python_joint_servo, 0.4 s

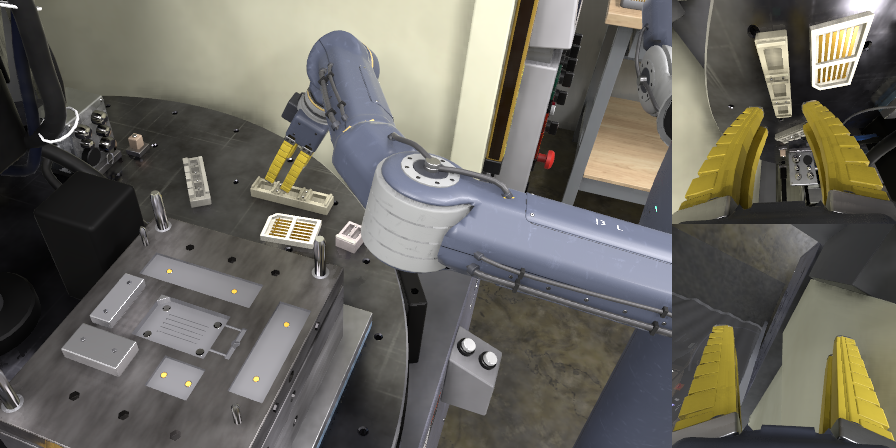R joints -4 136 -6 80 -78 108 134, 429 -639 344, 0 0 -100, 0 100 0, 110. L joints 99 -8 -97 74 -128 87 -138, 652 -218 70, 40 -13 -91, 30 95 0, 48. Camera 533 632 750, 3 -73 -69, -100 -4 0
right.servo_j([-0.074, 2.369, -0.103, 1.395, -1.358, 1.886, 2.343])
right.gripper.move(0.110)
left.servo_j([1.723, -0.135, -1.698, 1.292, -2.232, 1.527, -2.408])
left.gripper.move(0.048)

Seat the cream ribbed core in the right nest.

left.servo_j([1.666, -0.155, -1.729, 1.248, -2.253, 1.476, -2.397])
left.gripper.move(0.047)
